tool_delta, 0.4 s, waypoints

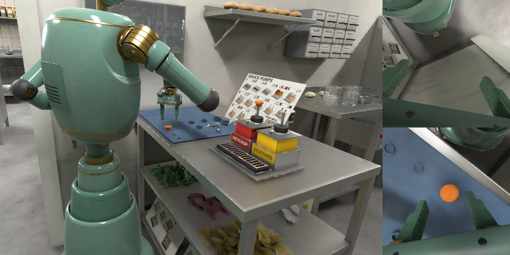R -89 362 1208, 0 100 -1, -98 0 21, 57. L -532 561 1263, -1 100 2, -99 -1 17, 110. Base. Camera 1271, 2 32 95, 100 -5 0

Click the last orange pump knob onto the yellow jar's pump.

R497507507499499499498 L500500500 B500500500
